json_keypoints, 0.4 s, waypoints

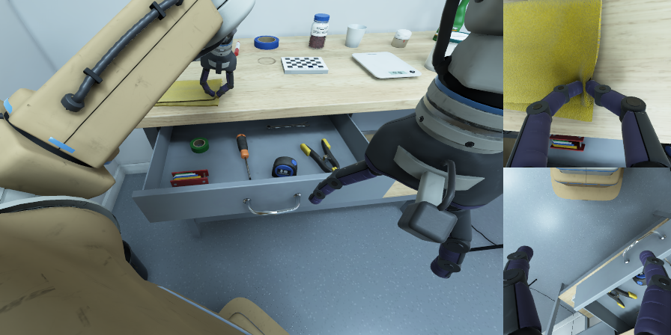R 284 12 258, 0 0 -100, 0 100 0, 126, tips 0 -74 146, 0 74 147. L 511 512 172, 10 33 -94, 70 -70 -17, 0, tips 0 5 146, 0 -11 147. Camera 98 51 496, 53 42 -74, 62 -79 0
{"right": {"points": [284.1, 11.8, 377.6, 283.8, -61.5, 257.8, 283.7, 84.6, 257.5], "thumb": [0.0, -74.4, 146.1], "index": [0.0, 73.6, 146.7]}, "left": {"points": [498.3, 472.8, 284.5, 517.8, 505.1, 170.1, 503.8, 519.1, 173.4], "thumb": [0.0, 5.3, 146.0], "index": [0.0, -11.3, 146.7]}}

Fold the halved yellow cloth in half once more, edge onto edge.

{"right": {"points": [283.8, 11.8, 377.7, 283.7, -61.4, 257.8, 283.6, 84.7, 257.7]}, "left": {"points": [481.2, 478.9, 321.1, 501.2, 510.8, 206.8, 487.5, 525.0, 210.0], "thumb": [0.0, -9.7, 138.0], "index": [0.0, 13.7, 134.7]}}
